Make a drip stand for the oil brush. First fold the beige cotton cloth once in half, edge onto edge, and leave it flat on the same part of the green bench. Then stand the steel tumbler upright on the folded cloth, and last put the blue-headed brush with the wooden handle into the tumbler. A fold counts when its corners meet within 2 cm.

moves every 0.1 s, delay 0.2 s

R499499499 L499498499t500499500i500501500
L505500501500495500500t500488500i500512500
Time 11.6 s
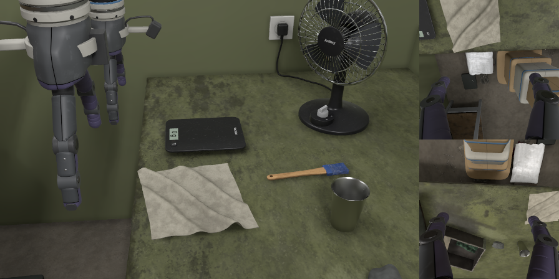C533 R464566347500600500493500600126t500426646i500574647e455484293 L456591427500600500507500400126t500575646i500426647e427504467

L514503505500487500500
L526506510500477500500t500489500i500511500
L536508514500468500500t500493500i500511500
L542509517501463500500t500494500i500511500
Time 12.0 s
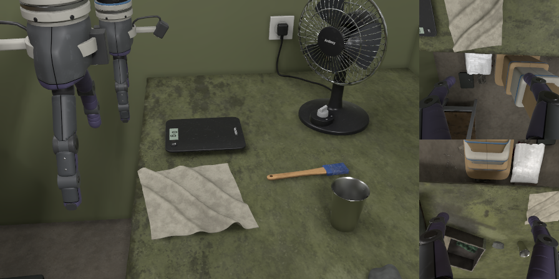C533 R464566347500600500493500600126t500426646i500574647e455485293 L462592429500600499525499403108t500562646i500438647e429505467

L544510518501461499500t500495500i500511500
L544510517501461499500t500494500i500511500
L545510518501461499500t500493500i500511500e527508481
L545510518501461499500t500492500i500511500e528509478
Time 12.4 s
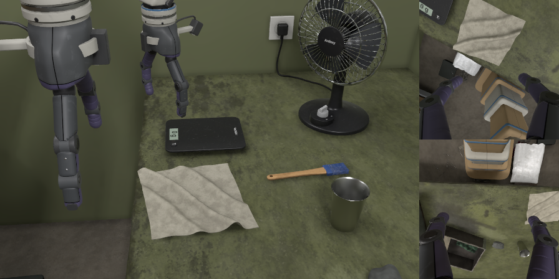C533 R464566347500600500493500600126t500426646i500574647e455484293 L481597437499600499572500431088t500555646i500451647e438508462

L546511518501460499500t500492500i500511500e530514475
L544510517501462499500t500492500i500512500e531517471
L544510517501462499500t500492500i500512500
L537508514501468499500t500493500i500512500
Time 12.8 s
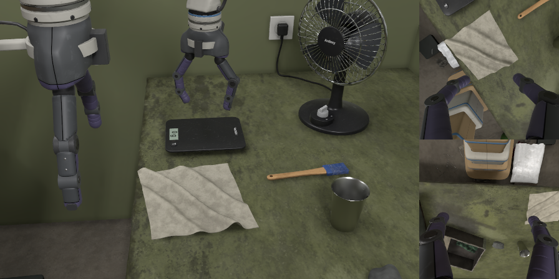C533 R464566347500600500493500600126t500426646i500574647e455484293 L500602445498600499598501481065t500545646i500464647e450513451

L527506510501476499500t500489500i500506500
L516502505501485498500t500488500i500506500
L506499501t500488500
Lt500497499i500506499
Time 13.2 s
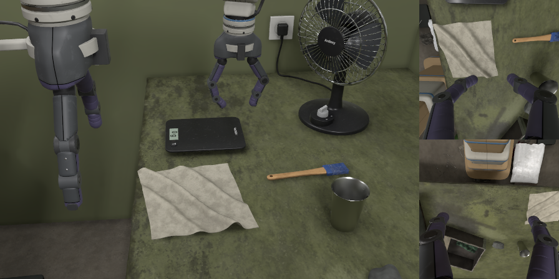C533 R464566347500600500493500600126t500426646i500574647e455484293 L513606450499600499599501517042t500533647i500474647e461522437

Lt500490497i500517495
Lt500496499i500505499
R499499498 Lt500490498i500509497
Lt500500501i500491502
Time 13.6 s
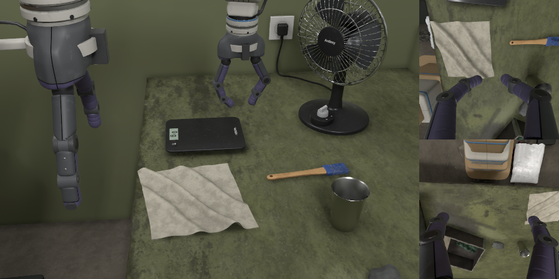C533 R464566347500600500493500600126t500426646i500574647e455484293 L514606450500600500598500518020t500523645i500486644e461522436

L496497497
L495496496
Lt500502501
hold
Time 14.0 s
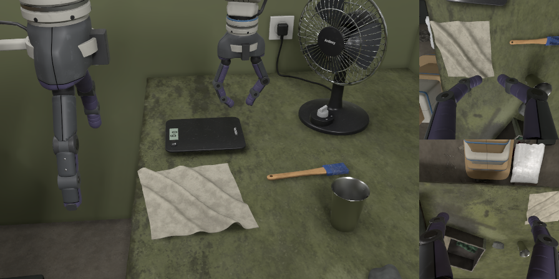C533 R464566347500600500493500600126t500426646i500574647e455484293 L513605450500600500598500518027t500523646i500479646e460522437

hold
R499500498 L497500499
R499503499e504510501 L497504499e502507497
R499509499e506519502 L497509499e502513497
R499516499e507526502 L497515498e502519498
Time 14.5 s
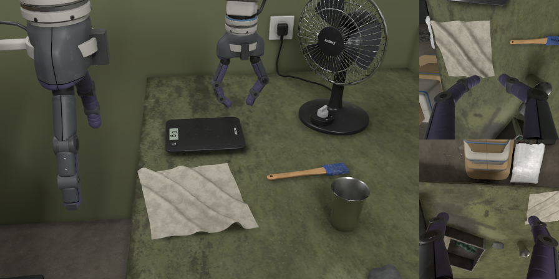C533 R464567347500600500493500600126t500426646i500574647e456486293 L513606450500600500598500518030t500524646i500477646e460522438

R498521498e508530502 L497520498e502522498
R498524498e508531502 L497523498e502524498
R498523498e506529502 L497522498e502524498
R499520499e504527502 L497519498500500500500e502523498
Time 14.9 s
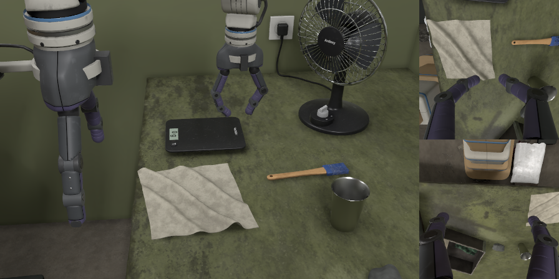C533 R464574347500600500493500600126t500426646i500574647e459497293 L513613450500600500598500518030t500524646i500477646e460530438

R499518499e503526502 L497518499e502522498
R498519499e503526502 L497519499e502523499
R498521499e504526502 L497520499e502523499
R499520498e503524502 L498519499e502522499
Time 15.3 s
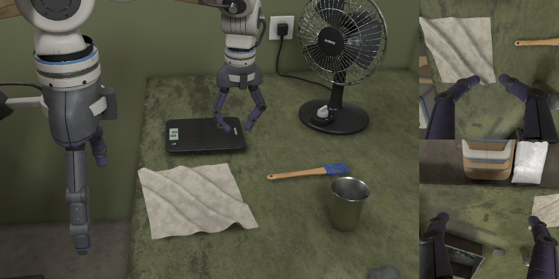C533 R464584347500600500493500600126t500426646i500574647e461508294 L513623450500600500598500518030t500524646i500477646e461539439

R499519498e502523501 L498519498e502522499
R499519499e502523501 L497519498e502523499
R499518499e501520501 L497517498e502521499
R498518499e501520501 L498517499e502521499
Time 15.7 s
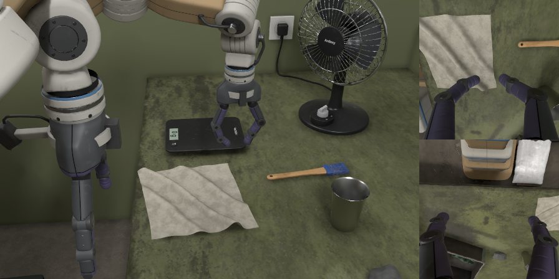C533 R464593347500600500493500600126t500426646i500574647e462518294 L513632450500600500598500518030t500524646i500477646e461548440

R498519498e501521501 L498518499e503522499
R499520498e502522501 L498519498e503523499
R499519499e502521501 L498518498e502522500
R499518499e501520501 L497517499e502522500
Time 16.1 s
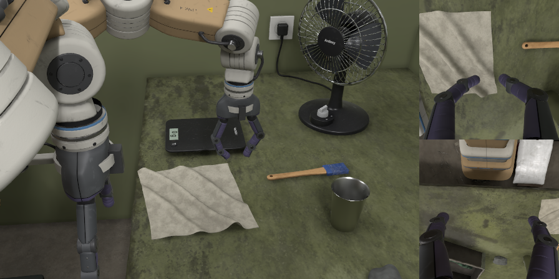C533 R463601347500600500493500600126t500426646i500574647e463527294 L513640450500600500598500518030t500524646i500477646e461556441

R499516499e501519501 L497515499e502521501
R499511499e499516500 L498510499e502517500
R498505498 L498504499e502510499
Le502506497
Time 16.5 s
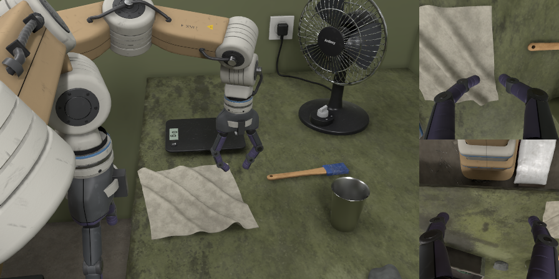C533 R464609347500600500493500600126t500426646i500574647e463534294 L513648450500600500598500518030t500524646i500477646e461564443

hold
hold
hold
L498501499
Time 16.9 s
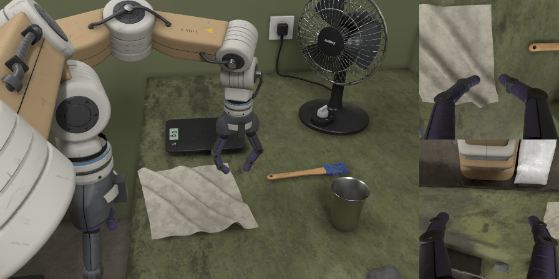C533 R463609347500600500493500600126t500426646i500574647e463535294 L513648450500600500598500518030t500524646i500477646e461565443

L500513499
L501526500
L501530500501500500500
L500527500
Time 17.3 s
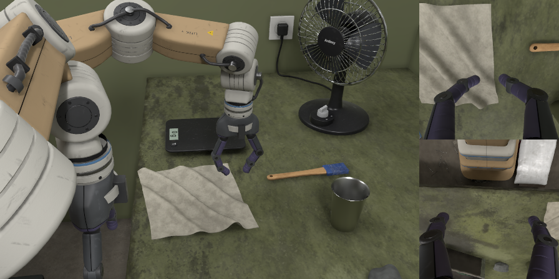C533 R463610347500600500493500600126t500426646i500574647e463535294 L513653450500600500598501518030t500524646i500477646e462569442

R499499499 L499520500
L499515499
L498508499
L498502498
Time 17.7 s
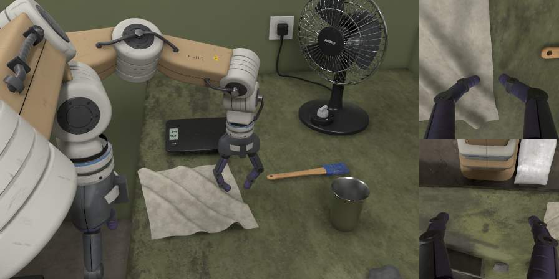C533 R464610347500600500493500600126t500426646i500574647e463535294 L514664450499600500598501518030t500524646i500477646e463575439

hold
hold
hold
L497500498t500495500i500504501
hold
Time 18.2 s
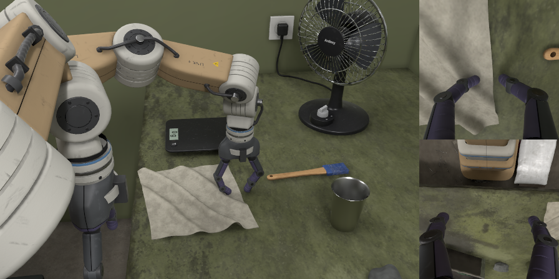C533 R463610347500600500493500600126t500426646i500574647e463535294 L514664450500600501598500518029t500523646i500477646e463576439

Lt500495500
L498500499t500495500i500504500
Lt500495500i500504500
Lt500495500i500504500
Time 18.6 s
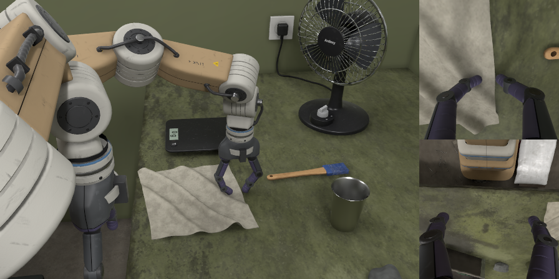C533 R463610347500600500493500600126t500426646i500574647e463535294 L514664450500600500598500518020t500518646i500481646e464576439

Lt500495500i500504501
Lt500495500i500504501
Lt500494499i500505500
Lt500494500i500505500
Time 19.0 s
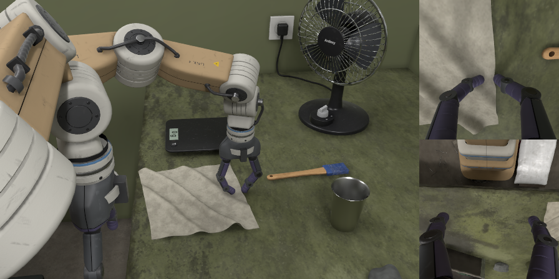C533 R463610347500600500493500600126t500426646i500574647e463535294 L514664450500600501598500518011t500513646i500486647e464576439

Lt500495500i500505500
Lt500495500i500504500
Lt500494500i500505500
Lt500494500i500505500
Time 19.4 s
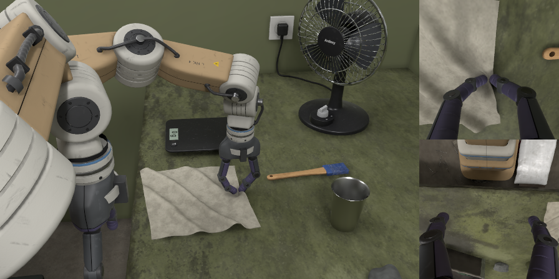C533 R464610347500600500493500600126t500426646i500574647e463535294 L515664450500600501598500518000t500508646i500491647e464576439

Lt500494499i500505500
Lt500495499i500506500
Li500506499
Lt500496498i500503498
Lt500492496i500509496
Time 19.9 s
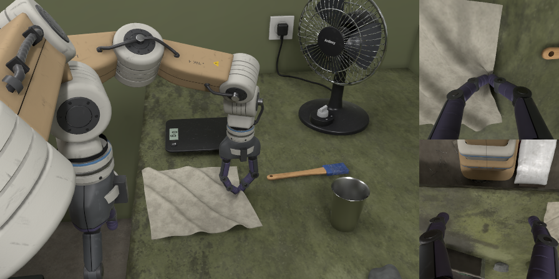C533 R463610347500600500493500600126t500426646i500574647e463535294 L515664450500600501598500518000t500505647i500493647e464576439

Lt500490496i500511495
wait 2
L493494498500500499500
L489487498500500498500
L485482497501500494500
L483481496502500491500
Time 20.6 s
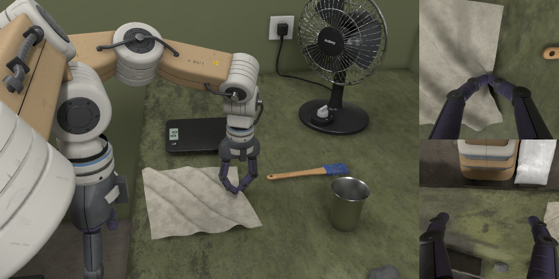C533 R464610347500600500493500600126t500426646i500574647e463535294 L513663450501600501598499518000t500504647i500492648e461573444

L488485496501500493500
L495493497
L499498498500500500500t500499499i500504499
Lt500501499
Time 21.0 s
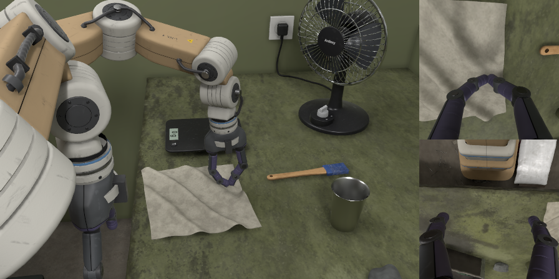C533 R463610347500600500493500600126t500426646i500574647e463535294 L509657449510599502598489518000t500504647i500492648e452569456

hold
Lt500499498
Lt500497498i500505498
L499499499t500496498i500506497
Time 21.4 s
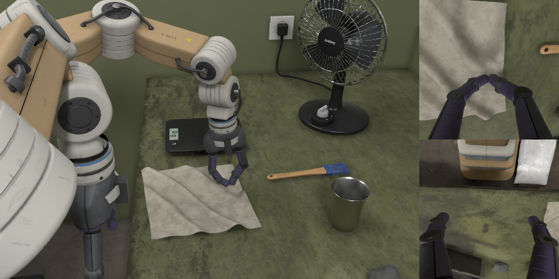C533 R464610347500600500493500600126t500426646i500574647e463535294 L509657449510599502598489518000t500507647i500493648e452569456

L500499500t500495498i500507497
hold
L499498499
hold
Lt500496498
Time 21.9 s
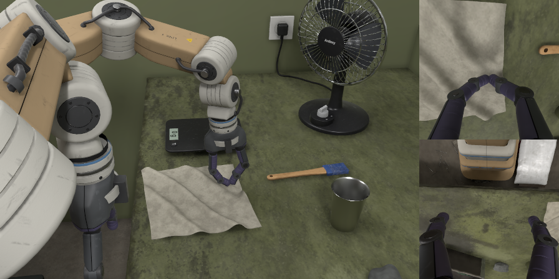C533 R464610347500600500493500600126t500426646i500574647e463535294 L509657450510599502598489518000t500507646i500494647e452569456

hold
Li500506497
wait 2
L501500500500500502500
L504501501499500503500t500502499i500500499
L506501501499500504500t500513500i500488500
L506500501500500504500t500520500i500480500
L505500501500500504500t500518500i500480500
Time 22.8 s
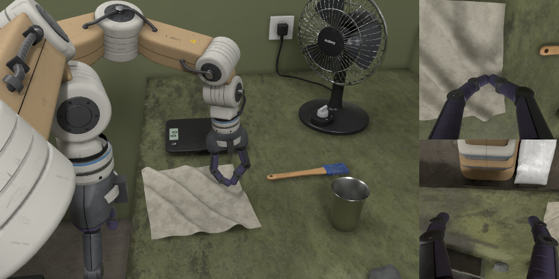C533 R464610347500600500493500600126t500426646i500574647e463535294 L510658450507600501598493518000t500508646i500493647e456570452

L505501501500500503500i500487500
L505503501500500503500t500503500i500495500
L504504501500500503500
L503505500
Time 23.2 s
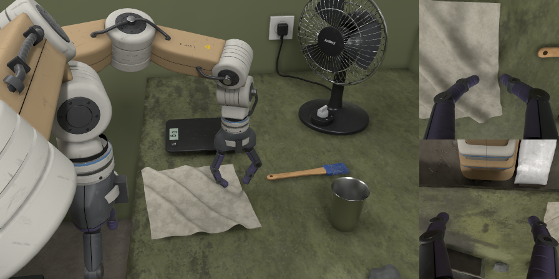C533 R464610347500600500493500600126t500426646i500574647e463535294 L513659451502600501598498518037t500527646i500474647e462572442

L501508499500500501500t500499500i500501500
L499509499
L498508498
L497504498
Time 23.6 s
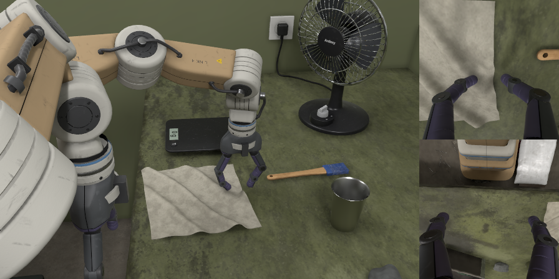C533 R464610347500600500493500600126t500426646i500574647e463535294 L515663451498600500598502518037t500527646i500474647e466578433

hold
hold
hold
hold
